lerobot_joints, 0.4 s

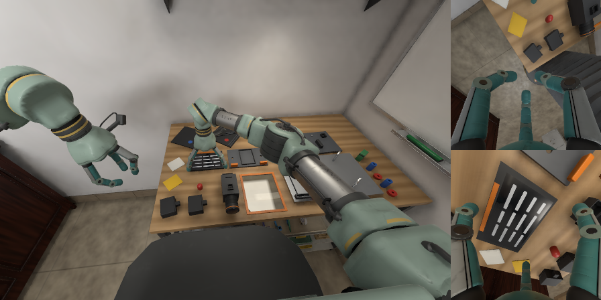R joints 76 -1 -81 54 -140 110 18, 577 26 823, -5 0 -100, -100 0 5, 142, tips 0 -88 143, 75 44 144, -76 44 143. L joints 101 61 -89 122 -106 103 -60, 403 243 997, 0 -22 -98, 1 -98 22, 36, tips 0 26 147, 22 -13 146, -23 -13 147. Torso joints 331. Base. Head -6 46. Camera 107 -6 1367, 69 -7 -72, -10 -100 0
{"right_j1.pos": 76.4, "right_j2.pos": -0.7, "right_j3.pos": -81.1, "right_j4.pos": 54.1, "right_j5.pos": -140.1, "right_j6.pos": 110.5, "right_j7.pos": 17.8, "right_grip.pos": 100, "right_thumb_x.pos": 0.0, "right_thumb_y.pos": -88.2, "right_thumb_z.pos": 143.0, "right_index_x.pos": 75.4, "right_index_y.pos": 44.1, "right_index_z.pos": 143.8, "right_middle_x.pos": -75.8, "right_middle_y.pos": 44.4, "right_middle_z.pos": 143.0, "left_j1.pos": 101.0, "left_j2.pos": 60.8, "left_j3.pos": -88.8, "left_j4.pos": 122.0, "left_j5.pos": -106.2, "left_j6.pos": 102.9, "left_j7.pos": -59.8, "left_grip.pos": 25, "left_thumb_x.pos": 0.0, "left_thumb_y.pos": 25.9, "left_thumb_z.pos": 146.8, "left_index_x.pos": 22.4, "left_index_y.pos": -12.8, "left_index_z.pos": 146.2, "left_middle_x.pos": -23.1, "left_middle_y.pos": -12.8, "left_middle_z.pos": 147.1, "t1.pos": 330.9, "forward.pos": 0.0, "left.pos": 0.0, "turn_left.pos": 0.0, "pan.pos": -5.7, "tilt.pos": 45.8}

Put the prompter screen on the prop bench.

{"right_j1.pos": 83.1, "right_j2.pos": 8.2, "right_j3.pos": -80.9, "right_j4.pos": 71.4, "right_j5.pos": -138.0, "right_j6.pos": 118.1, "right_j7.pos": 22.3, "right_grip.pos": 100, "right_thumb_x.pos": 0.0, "right_thumb_y.pos": -88.1, "right_thumb_z.pos": 143.1, "right_index_x.pos": 75.8, "right_index_y.pos": 44.2, "right_index_z.pos": 143.6, "right_middle_x.pos": -75.5, "right_middle_y.pos": 44.5, "right_middle_z.pos": 143.7, "left_j1.pos": 101.0, "left_j2.pos": 60.8, "left_j3.pos": -88.8, "left_j4.pos": 122.0, "left_j5.pos": -106.2, "left_j6.pos": 102.9, "left_j7.pos": -59.8, "left_grip.pos": 26, "left_thumb_x.pos": 0.0, "left_thumb_y.pos": 26.0, "left_thumb_z.pos": 146.8, "left_index_x.pos": 22.8, "left_index_y.pos": -12.5, "left_index_z.pos": 146.2, "left_middle_x.pos": -23.4, "left_middle_y.pos": -12.7, "left_middle_z.pos": 147.1, "t1.pos": 330.9, "forward.pos": 0.0, "left.pos": 0.2, "turn_left.pos": 0.0, "pan.pos": -5.7, "tilt.pos": 45.6}
